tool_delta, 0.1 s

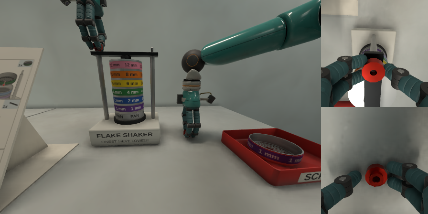R 101 182 365, -1 100 0, 7 0 -100, 33, tips 0 -26 145, 12 24 146, -12 25 146. L -196 -102 371, 2 100 1, -5 -1 100, 20, tips 0 19 145, 12 -17 146, -12 -18 146. Base. Head -16 14. Camera 199, 0 25 97, 100 0 0

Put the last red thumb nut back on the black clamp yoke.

R500500500500500500493t500504500i500496500m500496500 L500500500500500500485t500483493i500514495m500514495 B500500500 E501500
